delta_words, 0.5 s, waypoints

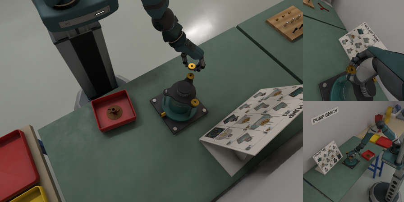R 166 646 487, 8 100 -4, 91 -9 -42, 23, tips 16 29 123, 24 67 125, 7 67 124. Base. Camera 837, 0 89 45, 100 0 0

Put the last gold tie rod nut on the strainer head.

R left 84 up 24 near 72 tipnear 4 cw 11 tipright 7 close 14t501512497i499493498m500494498 B500500500
